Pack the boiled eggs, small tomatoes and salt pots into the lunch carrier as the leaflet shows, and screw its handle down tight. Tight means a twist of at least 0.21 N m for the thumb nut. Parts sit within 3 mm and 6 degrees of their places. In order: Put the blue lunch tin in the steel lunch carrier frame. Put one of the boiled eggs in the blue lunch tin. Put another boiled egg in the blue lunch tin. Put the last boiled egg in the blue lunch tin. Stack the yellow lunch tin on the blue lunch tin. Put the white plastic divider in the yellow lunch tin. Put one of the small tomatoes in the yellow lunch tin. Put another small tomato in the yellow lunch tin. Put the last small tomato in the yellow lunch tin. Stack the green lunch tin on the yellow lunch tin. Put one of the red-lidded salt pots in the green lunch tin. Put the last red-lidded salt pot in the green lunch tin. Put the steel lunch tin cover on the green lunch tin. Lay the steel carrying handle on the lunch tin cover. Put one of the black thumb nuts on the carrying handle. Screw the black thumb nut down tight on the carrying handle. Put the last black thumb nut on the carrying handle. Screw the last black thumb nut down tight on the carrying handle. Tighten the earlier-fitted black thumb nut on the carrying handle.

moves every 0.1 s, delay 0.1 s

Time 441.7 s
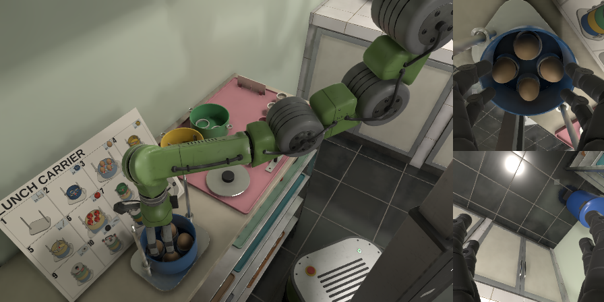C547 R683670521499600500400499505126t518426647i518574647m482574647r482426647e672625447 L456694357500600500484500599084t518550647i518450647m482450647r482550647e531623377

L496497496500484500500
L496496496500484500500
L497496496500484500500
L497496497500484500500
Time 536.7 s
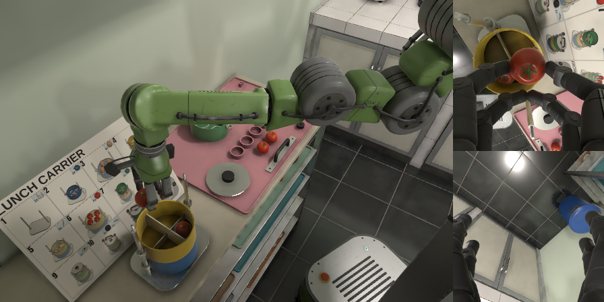C547 R676670529499600500401499488126t518426647i518574647m482574647r482426647e677625454 L454661362487599503452491587036t519525647i518473647m482493642r482506641e539598372

L498522488500510501500
L499531489
L500530492
L501522496
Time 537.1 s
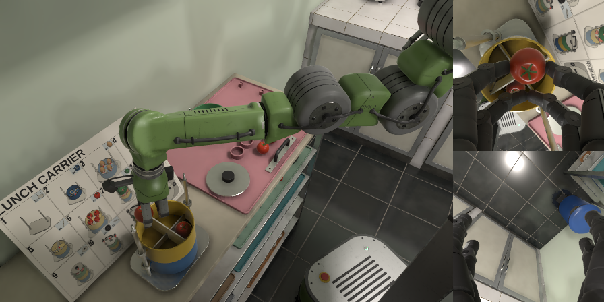C547 R676670529499600500401499488126t518426647i518574647m482574647r482426647e677625454 L453672358488599505463491593036t519525647i518473647m482493642r482506641e537601370

L502511499
hold
L502499500
hold
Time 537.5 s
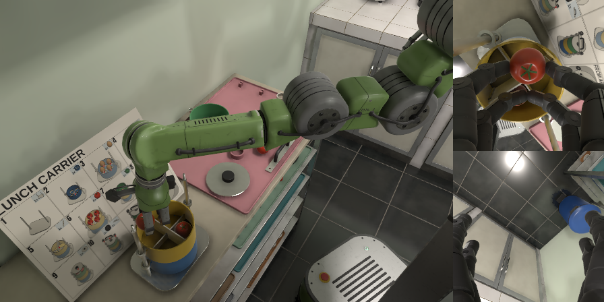C547 R676670529499600500401499488126t518426647i518574647m482574647r482426647e677625454 L453676357487599504463491592036t519525647i518473647m482493642r482506641e536603369

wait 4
L502498500
hold
hold
hold
L501504500t500488496i500519495m500498501r500502501
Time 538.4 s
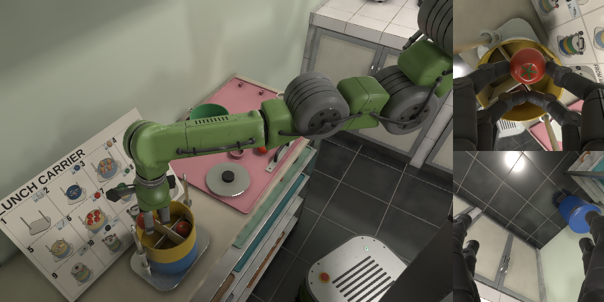C547 R676670529499600500401499488126t518426647i518574647m482574647r482426647e677625454 L453676357487599504463491592036t519525647i518473647m482493642r482506641e537604369

L501506500t500490497i500515496m500495502r500505502e498505500
Re500500501 L501506499t500492498i500512497m500493503r500508503e499508500
L501504499500500500500t500493499i500510498m500492503r500508503
L502504500t500494499i500509498m500493502r500507502
